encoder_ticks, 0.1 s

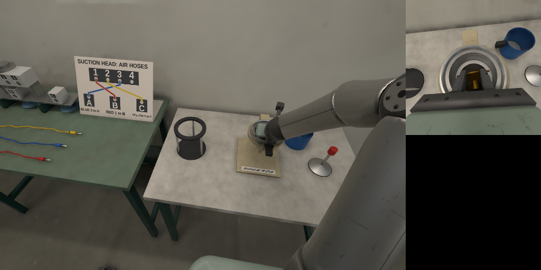R joints 28 28 31 122 -118 14 111, 600 -11 922, 63 -1 -78, -1 -100 1, 32. Torso joints 495. Base. Camera 11 163 1506, 68 11 -73, 16 -99 0
2364,2363,2405,3441,705,2203,3307,32,495,0,0,2048

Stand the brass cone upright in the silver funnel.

2365,2355,2405,3446,709,2200,3307,32,495,0,0,2048
